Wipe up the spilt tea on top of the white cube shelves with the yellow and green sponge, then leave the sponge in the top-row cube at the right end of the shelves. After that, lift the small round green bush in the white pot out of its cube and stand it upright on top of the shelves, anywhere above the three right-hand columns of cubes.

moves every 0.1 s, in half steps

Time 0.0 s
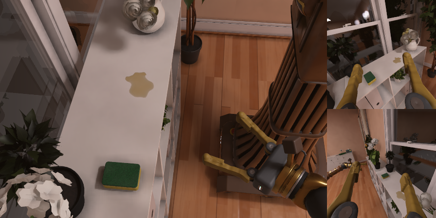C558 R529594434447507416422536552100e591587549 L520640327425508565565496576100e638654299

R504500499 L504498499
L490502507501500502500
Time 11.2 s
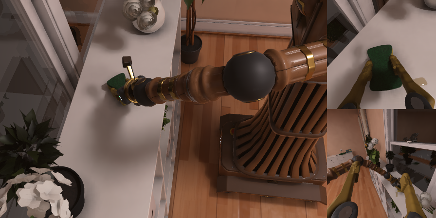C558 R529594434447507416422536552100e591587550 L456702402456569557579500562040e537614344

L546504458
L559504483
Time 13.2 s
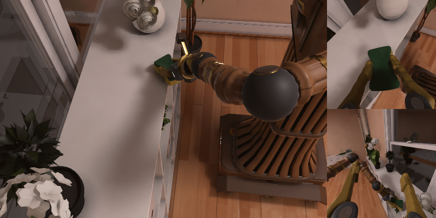C558 R529594434447507416422536552100e591587550 L496697418457570557580500560039e543610331

L615506554499506498500
L606514558499502498500
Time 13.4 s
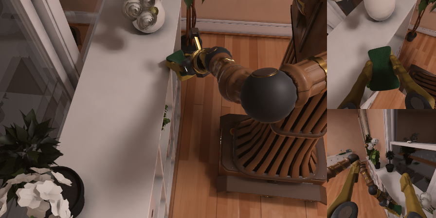C558 R529594434447507416422536552100e591587550 L503697422458570557581500559039e543612331

L591514561501498497500
L570512559501494494500
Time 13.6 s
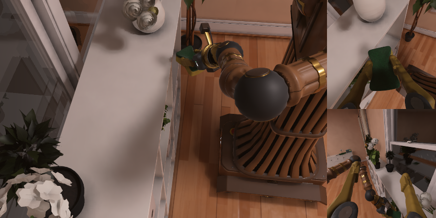C558 R529594434447507416422536552100e591587550 L512699428458570557580500560039e541615334

L552508551501492494500
L531504534
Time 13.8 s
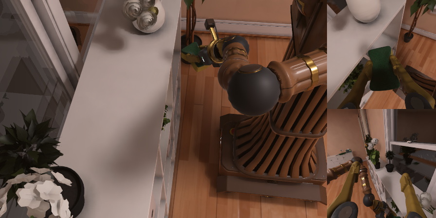C558 R529594434447507416422536552100e591587550 L516699433458571556579498562039e539617338

hold
hold
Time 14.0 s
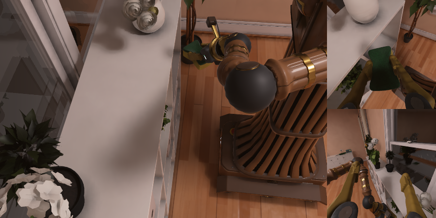C558 R529594434447507416422536552100e591587550 L517700434458571556578498562039e538618340

hold
L504500499
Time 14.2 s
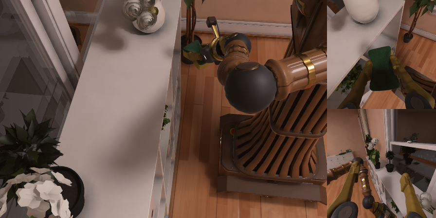C558 R529594434447507416422536552100e591587550 L517700434458571556578498562039e538618340

hold
hold
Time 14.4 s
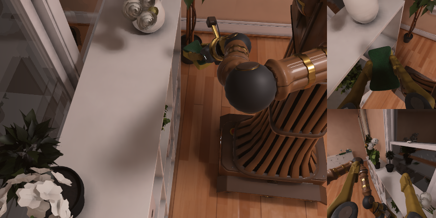C558 R529594434447507416422536552100e591587550 L517700434458571556578498562039e538618340

R503500498 L504504499
R503508498e484518494 L504512499e495506513
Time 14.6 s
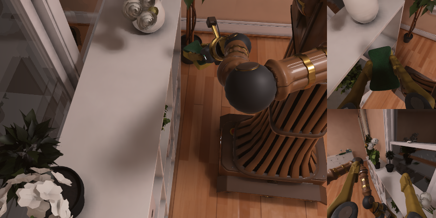C558 R529594434447507416422536552100e591587550 L517700434458571556578498562039e538618340

R504522499e485532493 L504524499e495520513
R504538499e485548493 L504538499e495534513
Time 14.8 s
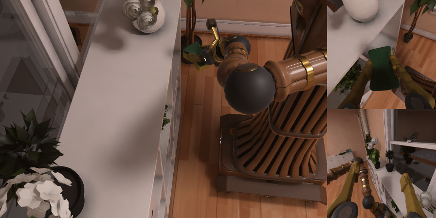C558 R529597434447507416422536552100e591589550 L517702434458571556578498562039e538620341

R504550499e484560494 L504552499e495550511
R503562498e478570496 L504564499e495562511
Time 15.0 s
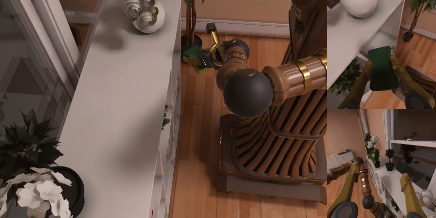C558 R529601434447507416422536552100e591593550 L517707434458571556578498562039e538624341

R503560498e479568495 L503562498e495562511
R503556498e482564495 L503556498e495556511
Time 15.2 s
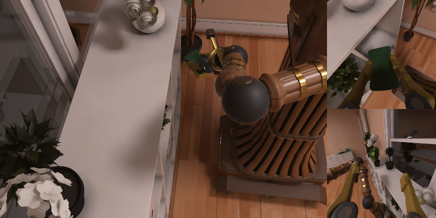C558 R528607434447507416422536552100e590599550 L517713434458571556578498562039e537630341

R504550499e487560495 L503552498e495552511
R506552498e485562496 L504554499e495554511
